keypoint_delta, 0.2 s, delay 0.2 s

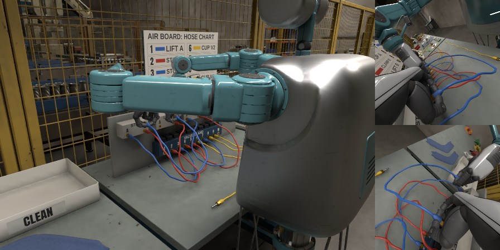R -41 310 1042, 27 91 31, -73 40 -55, 1, tips 19 36 106, 19 58 107, 7 45 62. L -148 306 929, -2 100 2, -72 0 -70, 1, tips 18 -35 106, 18 -58 107, 6 -45 62. Base. Camera 541, 0 30 95, 100 0 0

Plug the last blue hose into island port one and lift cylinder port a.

R495575503497502498503499503t503518490i502484490m500500500 L500500501503500503497500497t502482489i504517489m500500500
